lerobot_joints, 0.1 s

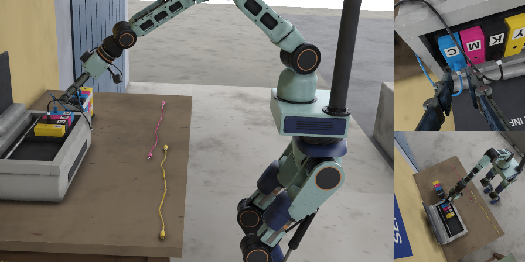R joints -17 44 -8 80 -12 15 24, 790 122 195, 67 0 -74, 0 100 0, 24. Torso joints 356. Base. Camera 370 1741 737, 0 -93 -37, -100 -1 4
{"j1.pos": -17.0, "j2.pos": 43.9, "j3.pos": -8.0, "j4.pos": 79.9, "j5.pos": -12.4, "j6.pos": 15.3, "j7.pos": 24.2, "grip.pos": 17, "t1.pos": 356.2, "forward.pos": 0.0, "left.pos": 0.0, "turn_left.pos": 0.0}

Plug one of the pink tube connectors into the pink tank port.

{"j1.pos": -17.2, "j2.pos": 38.2, "j3.pos": -7.4, "j4.pos": 84.2, "j5.pos": -13.0, "j6.pos": 18.5, "j7.pos": 22.4, "grip.pos": 17, "t1.pos": 356.2, "forward.pos": -0.1, "left.pos": -0.3, "turn_left.pos": 0.0}
